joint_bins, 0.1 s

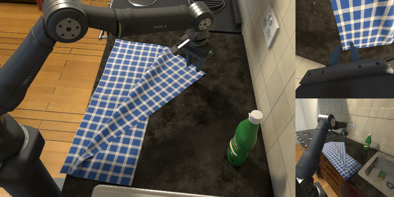R joints 65 54 44 2 77 -29, 340 -657 77, 7 -6 -100, 60 80 0, 33. Camera -415 -554 790, 63 6 -77, 10 -100 1

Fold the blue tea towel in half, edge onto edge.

127 135 117 128 131 132 77
